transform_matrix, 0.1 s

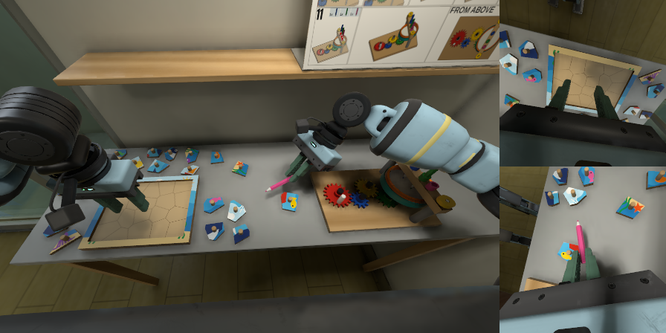R 493 -135 835, -20 50 -84, 92 38 0, 11. L 393 238 892, 0 0 -100, 0 100 0, 45. Base. Head -3 52. Camera 211 -4 1237, 62 -3 -78, -5 -100 0
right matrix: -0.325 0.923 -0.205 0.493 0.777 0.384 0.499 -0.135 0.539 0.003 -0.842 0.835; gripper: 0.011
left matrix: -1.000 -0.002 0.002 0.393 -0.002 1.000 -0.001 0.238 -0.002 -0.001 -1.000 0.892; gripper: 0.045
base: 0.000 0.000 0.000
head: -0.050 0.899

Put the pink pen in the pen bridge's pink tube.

right matrix: -0.446 0.865 -0.229 0.477 0.771 0.501 0.393 -0.153 0.455 -0.002 -0.890 0.851; gripper: 0.000
left matrix: -1.000 -0.002 0.003 0.393 -0.002 1.000 -0.001 0.238 -0.003 -0.001 -1.000 0.892
head: -0.052 0.899
